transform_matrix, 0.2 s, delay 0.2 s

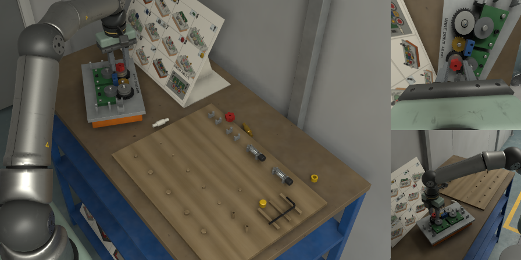R 523 445 97, 0 0 -100, -99 13 0, 34. Base. Camera -39 -680 1040, 43 56 -71, 80 -60 0
matrix: -0.129 -0.992 -0.002 0.523 -0.992 0.129 -0.003 0.445 0.003 0.001 -1.000 0.097; gripper: 0.034
base: 0.000 0.000 0.000

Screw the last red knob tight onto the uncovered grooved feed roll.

matrix: -0.094 -0.996 -0.001 0.526 -0.996 0.094 -0.003 0.438 0.003 0.001 -1.000 0.116
